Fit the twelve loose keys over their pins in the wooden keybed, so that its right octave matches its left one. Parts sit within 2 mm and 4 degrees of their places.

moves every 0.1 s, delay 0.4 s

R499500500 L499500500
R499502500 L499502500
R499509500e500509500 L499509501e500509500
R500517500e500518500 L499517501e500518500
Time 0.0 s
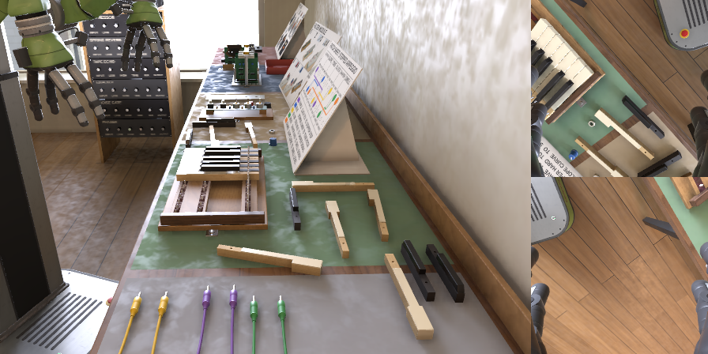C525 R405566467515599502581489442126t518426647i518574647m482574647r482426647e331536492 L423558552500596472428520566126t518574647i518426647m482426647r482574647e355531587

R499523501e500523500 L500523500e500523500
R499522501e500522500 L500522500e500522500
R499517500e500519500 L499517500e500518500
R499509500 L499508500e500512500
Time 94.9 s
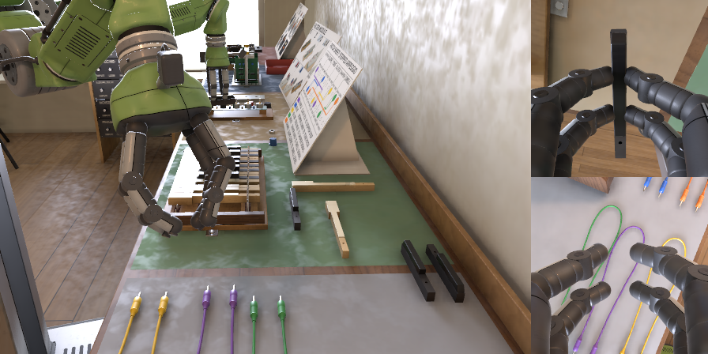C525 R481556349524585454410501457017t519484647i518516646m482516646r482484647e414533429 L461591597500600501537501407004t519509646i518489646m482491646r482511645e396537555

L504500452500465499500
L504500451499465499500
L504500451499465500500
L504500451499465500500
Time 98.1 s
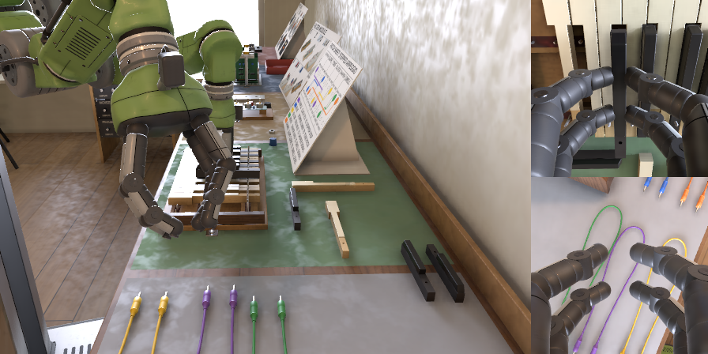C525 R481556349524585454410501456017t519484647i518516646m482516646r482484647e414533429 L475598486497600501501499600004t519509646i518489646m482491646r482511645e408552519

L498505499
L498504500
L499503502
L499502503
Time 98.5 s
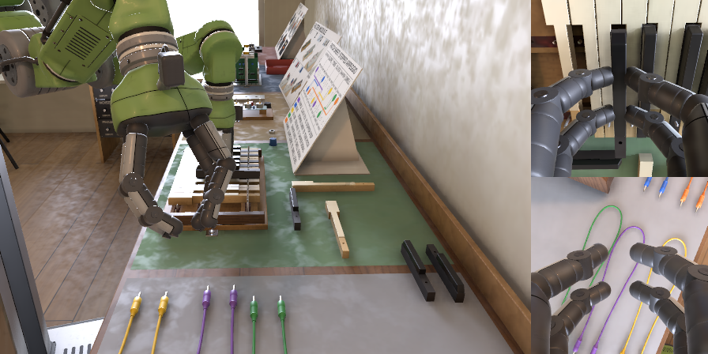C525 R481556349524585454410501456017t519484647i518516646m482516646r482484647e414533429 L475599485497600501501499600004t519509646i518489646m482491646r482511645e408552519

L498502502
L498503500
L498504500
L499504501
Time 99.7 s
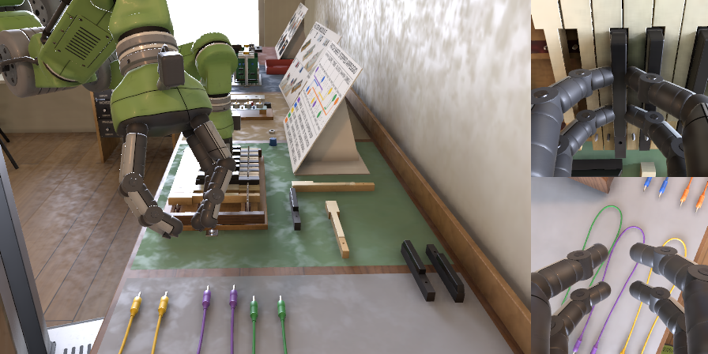C525 R481556349524585454410501456017t519484647i518516646m482516646r482484647e414533429 L474604485499600501501499600004t519509646i518489646m482490646r482511645e406554520

Lt500501500i500499500r500501500
Lt500501500i500498500m500499500r500501500
Lt500501499i500498499m500499499r500501499
Lt500501499r500501499
Lm500499499
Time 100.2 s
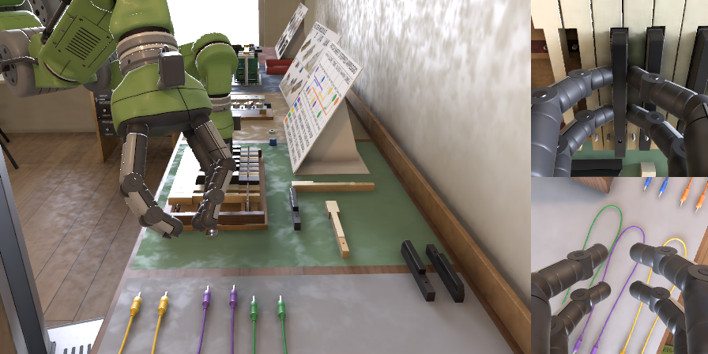C525 R481556349524585454410501456017t519484647i518516646m482516646r482484647e414533429 L474604485499600501501499600009t519512646i518487647m482488647r482513646e406554520

Lt500501500m500499500
Lt500502501m500498501r500500501
Lm500498501r500501501
hold
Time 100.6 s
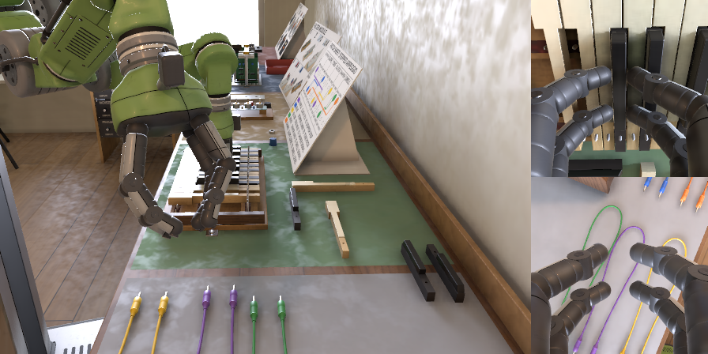C525 R481556349524585454410501456017t519484647i518516646m482516646r482484647e414533429 L474604485499600501501499600012t519513645i518485646m482487646r482514645e406554520

Li500499500
R500499503t500497500i500503500m500503500r500497500 L499497501t500501500m500499500
R509499513502502500500t500495500i500505500m500506500r500494500e508504498 L499484501
R520499524505503500500i500505500m500505500e514506497 L499467502e502495499
R529499534506504500500 L500453506500499499500
R533500541507505501500t500499500 L501446511
R534498545506506501500 L502445519500498499500
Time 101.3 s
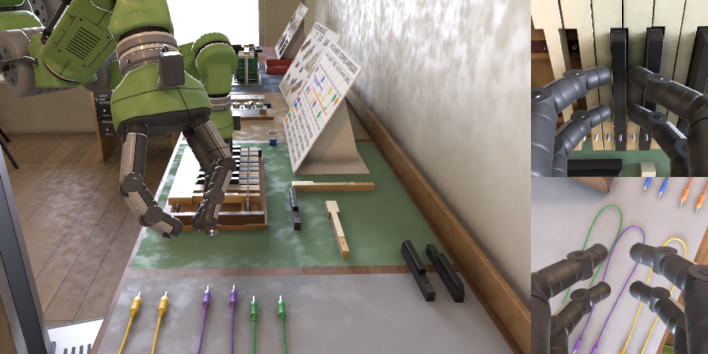C525 R482556350523586454410501457020t519482647i518518646m482518646r482483647e415534429 L474603485499600501501499600015t519515646i518485646m482485646r482515646e406554520

R532498546505506501500 L502448525500497498500
R530498547505506501500 L503452533500495497500
R530498547504506501500 L504457540500494497500
R529500548503506501500 L504467547501494496500
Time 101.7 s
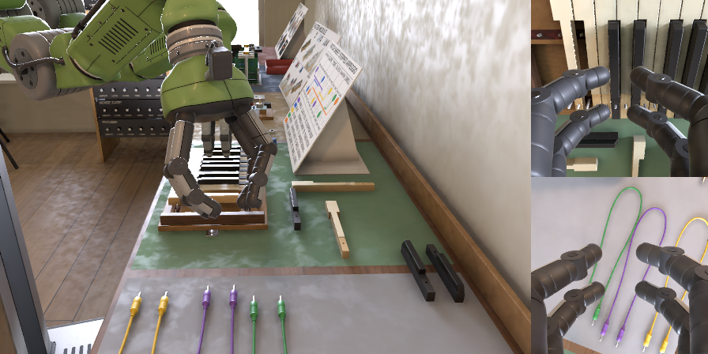C525 R494557365520590460407504463027t519479647i518522647m482522646r482478647e423532430 L475584488501600500500500600015t519516646i518484646m482484646r482515646e408547521

R528501549503506502500 L504475552501494495500
R526501550502506502500 L502485556502493495500
R525500550501506501500 L501493558502493495500
R523501551500506501500 L500498560503493495500
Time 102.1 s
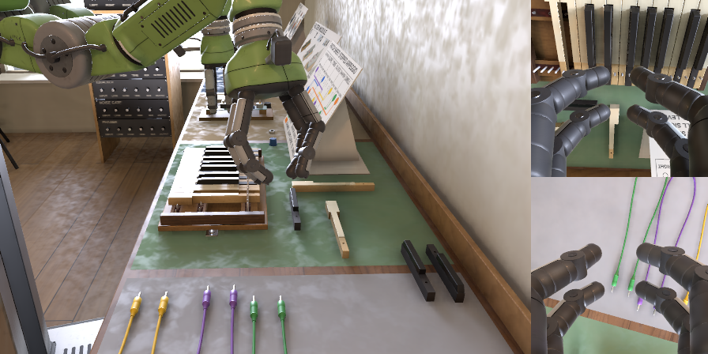C525 R507556384514592463404504472027t519478647i518522647m482522646r482478647e432529433 L477565503506600500493501600015t519516646i518484646m482484646r482515646e405535527

R522502551499506501500 L498499560503493495500
R521507551498506501500 L496499559503492495500
R519514549498506500500 L494500558503492495500
R516521547498505499500 L493500558504493495500
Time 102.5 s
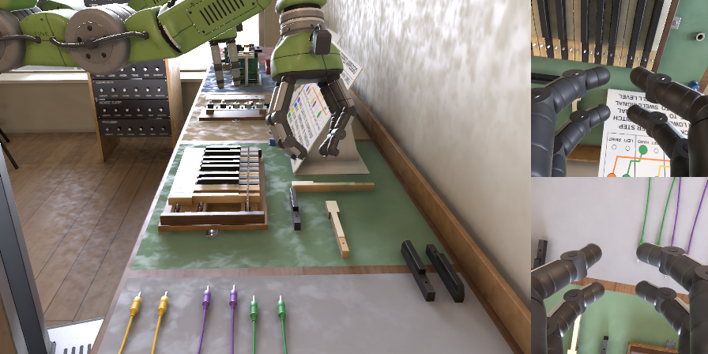C525 R518557405508593464402501481027t519478647i518522647m482522646r482478647e442525440 L478560526513599502483500599015t519516646i518484646m482484646r482515646e401536535

R513527545497504499500 L491500558505493496500
R511534541497504499500 L490499557505493496500
R509540537497503499500 L489499556505493496500
R507545531498503498500 L488499556505492497500
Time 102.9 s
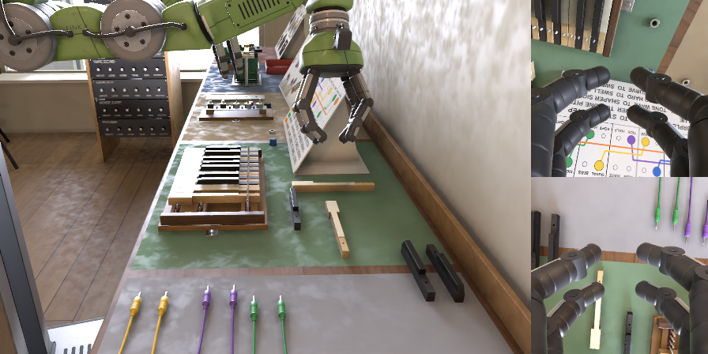C525 R527562426503592461400499490027t519478647i518522647m482522646r482478647e451523448 L477560550520598508473498596015t519516646i518484646m482484646r482515646e397540541

R506548525498502498500 L486500555506492497500
R505552519499502498500 L484500554506493497500
R504552514 L482500554506493497500
R502545507 L481500554506492498500
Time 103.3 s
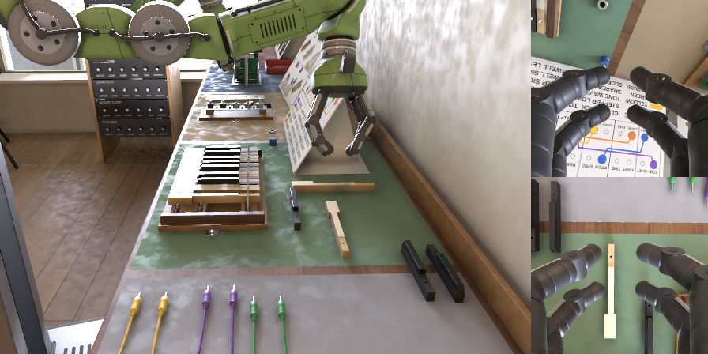C525 R531577442501590456400499496027t519478647i518522647m482522646r482478647e456528457 L473560574524596515463494593015t519516646i518484646m482484646r482515646e395543547

R500534503 L481499554507492498500
R498519500 L480499553507492498500
L478499552507492498500
R499500498500500499500 L475499551507492499500
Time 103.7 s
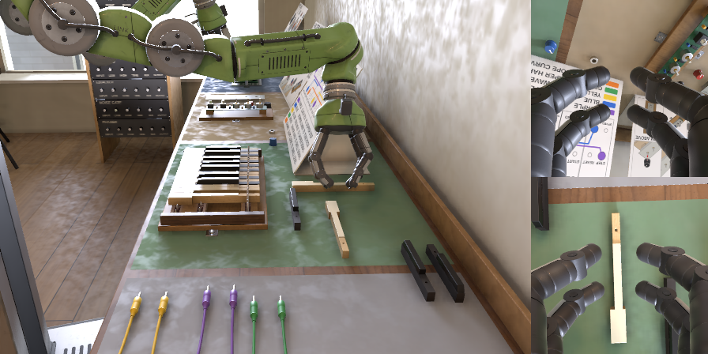C525 R534598450500589454400500499027t519478647i518522647m482522646r482478647e460533461 L466560597526593525454490588015t519516646i518484646m482484646r482515646e393547552

L474499551507492500500
L473500550507492500500
L473501548507492500500
L476500540506494501500
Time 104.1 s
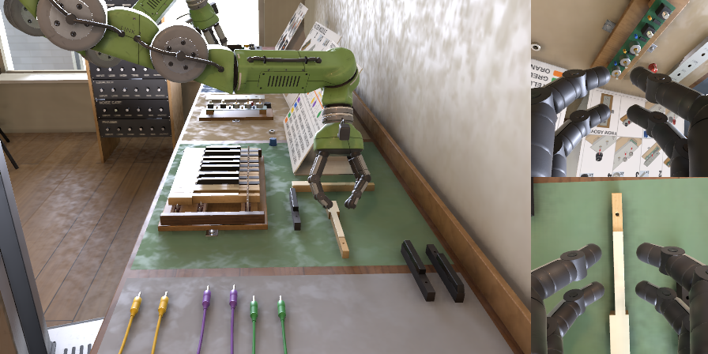C525 R534604451501589454400501499027t519478647i518522647m482522646r482478647e460535461 L458560620525590536444483581015t519516646i518484646m482484646r482515646e392548558

L482499528505495501500
L489499514
L496499504
hold
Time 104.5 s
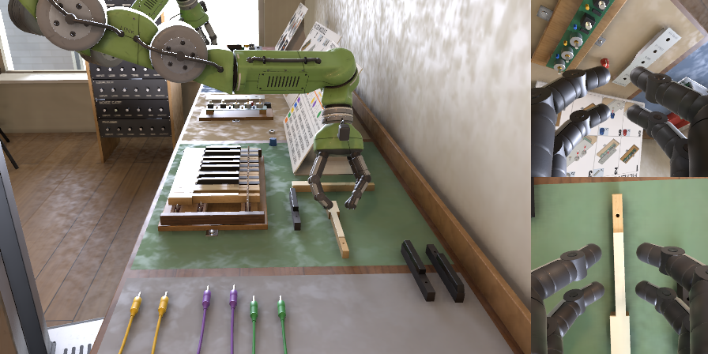C525 R534605450501589454400501499027t519478647i518522647m482522646r482478647e460535461 L447560641521586546435477573015t519516646i518484646m482484646r482515646e391549564

hold
hold
hold
L499499498
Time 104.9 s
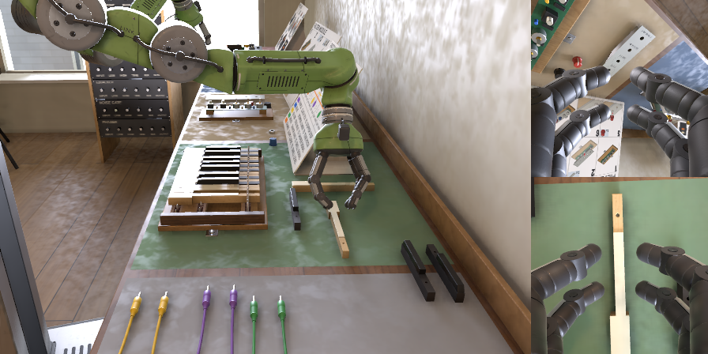C525 R534604450501589454400501499027t519478647i518522647m482522646r482478647e460535461 L443560647518585549433474570015t519516646i518484646m482484646r482515646e391549565

R499499498 Le492480489
hold
hold
hold
R499508500500499500500
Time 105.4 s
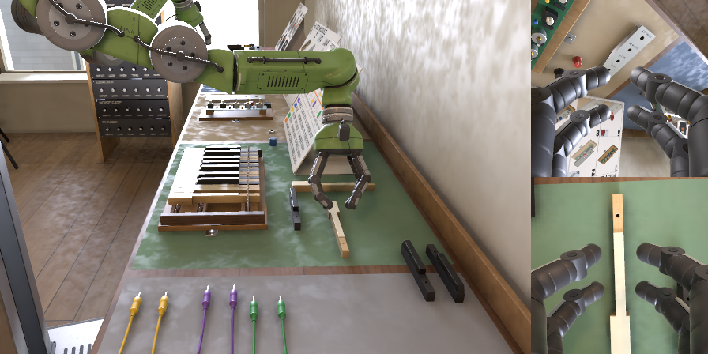C525 R534604450501589454400501499027t519478647i518522647m482522646r482478647e460535461 L443560646518585550433474570015t519516646i518484646m482484646r482515646e390550564

R499517500 L499499499
R498520500
R499518500
R499514499
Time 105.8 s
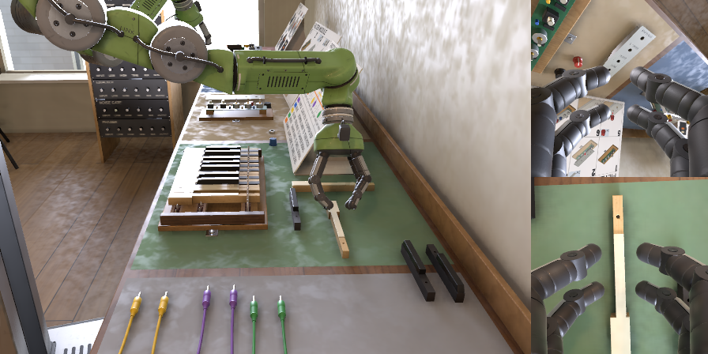C525 R534605450501589454400501499027t519478647i518522647m482522646r482478647e460535461 L443560646518585550433474570015t519516646i518484646m482484646r482515646e390550564

R498509499
hold
hold
hold
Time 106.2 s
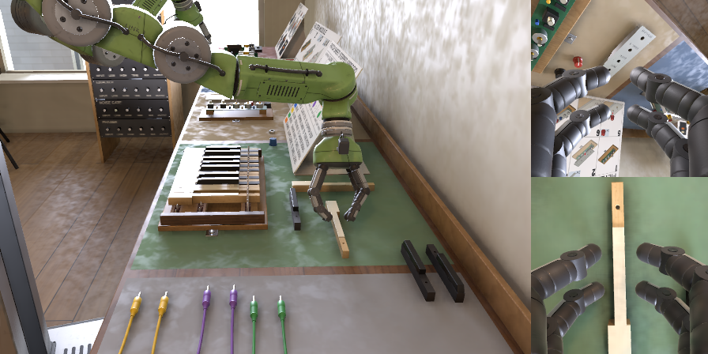C525 R534613450501589454400500498027t519478647i518522647m482522646r482478647e462535461 L443560646518585550433474570015t519516646i518484646m482484646r482515646e390550564

Rt500506500i500495500m500495500r500505500
hold
Rt500506500i500495500r500505500
Rt500506500i500495500m500495500r500505500
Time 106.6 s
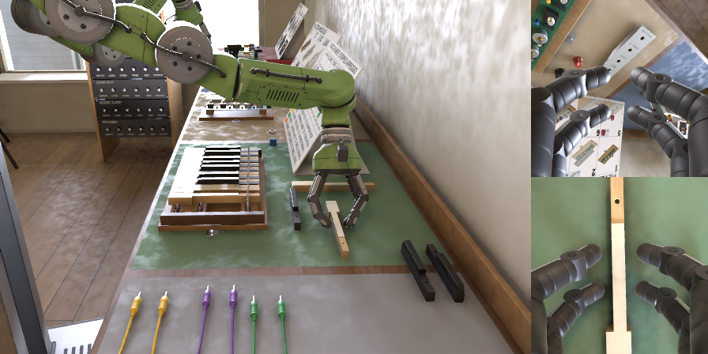C525 R534615450502589454400501498027t519478647i518522647m482522646r482478647e462535461 L443560646518585550433474570015t519516646i518484646m482484646r482515646e390550564

Rt500505500i500495500m500495500r500505500
Rt500506500i500495500m500495500r500505500
Rt500506500i500495500m500495500r500505500
Rt500506500i500495500m500495500r500505500
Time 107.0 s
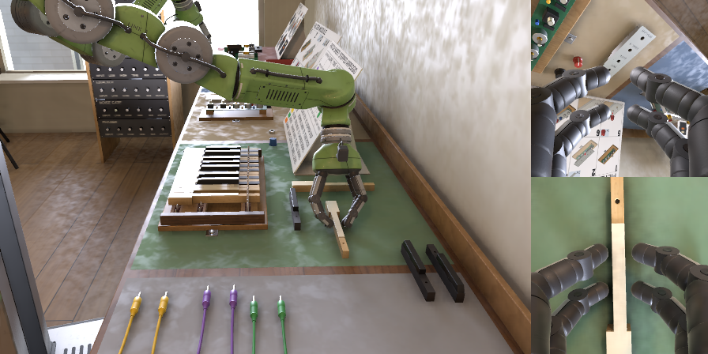C525 R534615450502589454400501498016t519485647i518517647m482517646r482483647e462535461 L443560646518585550433474570015t519516646i518484646m482484646r482515646e390550564

Ri500495500m500500499r500500499
Ri500495500m500500499r500500499
R499497499t500501499i500499499m500497499r500503499
R499491499t500509496i500488494m500486495r500515495
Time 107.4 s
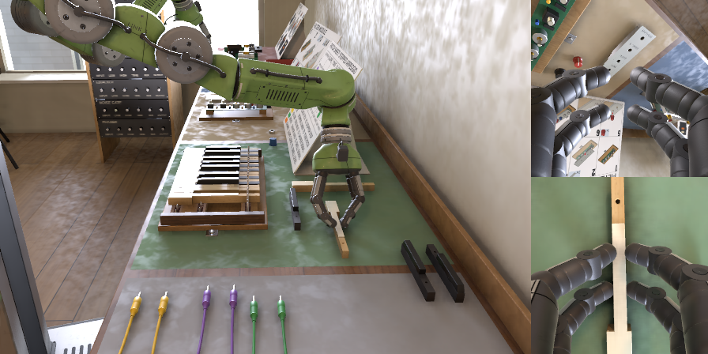C525 R534614450502589454400501498002t519493647i518511647m482512647r482487647e462535461 L443560646518585550433474570015t519516646i518484646m482484646r482515646e390550564

R499482499t500519489i500474484m500471485r500530485
R498473499t500528481i500462472m500459472r500541471
R498474499t500529479i500460469m500457469r500543468
R498486499t500528480i500461470r500542469
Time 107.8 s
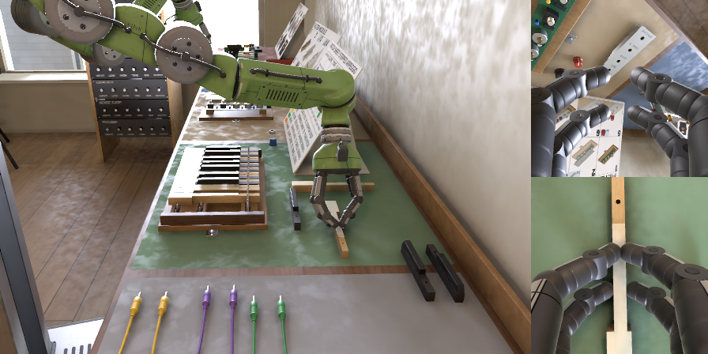C525 R534614450502589454400501498000t519495647i518508647m482512647r482487647e461535461 L443560646518585550433474570015t519516646i518484646m482484646r482515646e390550564

hold
L500499499
R500499499
hold
